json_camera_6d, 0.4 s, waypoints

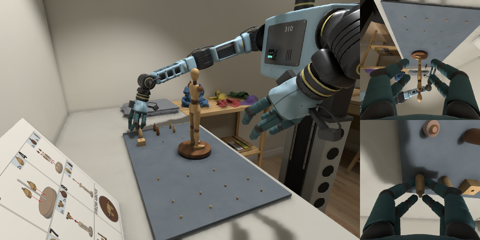R -211 37 919, -28 95 16, 50 28 -82, 14, tips 18 -15 130, 19 15 131, -19 12 130, -19 -12 130. L 179 12 435, -28 50 82, -91 15 -40, 41, tips 18 28 131, 19 -29 131, -19 -28 131, -19 28 131. Base. Camera 1165, -2 -94 -34
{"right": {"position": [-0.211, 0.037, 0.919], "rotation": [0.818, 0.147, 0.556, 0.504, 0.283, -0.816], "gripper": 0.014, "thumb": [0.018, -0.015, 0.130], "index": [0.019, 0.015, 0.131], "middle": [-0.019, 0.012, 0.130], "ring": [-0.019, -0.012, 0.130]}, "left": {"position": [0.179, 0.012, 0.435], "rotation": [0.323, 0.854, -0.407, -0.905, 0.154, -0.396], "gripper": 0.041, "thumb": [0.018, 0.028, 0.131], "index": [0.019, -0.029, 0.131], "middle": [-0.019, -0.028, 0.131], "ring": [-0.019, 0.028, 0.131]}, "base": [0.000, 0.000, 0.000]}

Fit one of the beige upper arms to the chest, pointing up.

{"right": {"position": [-0.201, -0.017, 0.863], "rotation": [0.750, 0.117, 0.651, 0.610, 0.256, -0.750], "gripper": 0.000, "thumb": [0.018, -0.013, 0.130], "index": [0.019, 0.012, 0.129], "middle": [-0.019, 0.012, 0.129], "ring": [-0.019, -0.012, 0.129]}, "left": {"position": [0.179, 0.011, 0.436], "rotation": [0.323, 0.854, -0.408, -0.905, 0.153, -0.396], "gripper": 0.041, "thumb": [0.018, 0.029, 0.131], "index": [0.019, -0.029, 0.131], "middle": [-0.019, -0.028, 0.131], "ring": [-0.019, 0.028, 0.131]}, "base": [0.000, 0.000, 0.000]}
